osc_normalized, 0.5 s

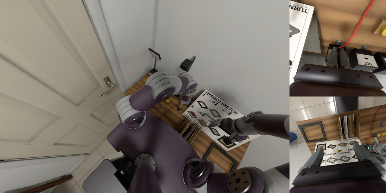R 320 -201 333, 0 0 -100, 0 100 0, 94. L 507 48 56, 41 0 -91, 2 100 1, 11. Base. Camera -13 41 929, 33 30 -90, 67 -74 0

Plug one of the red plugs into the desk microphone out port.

[-0.002, 0.000, 0.001, 0.000, 0.000, 0.000, -1.00, 0.016, -0.001, -0.002, 0.006, 0.040, 0.002, 0.99, 0.000, 0.000, 0.000]
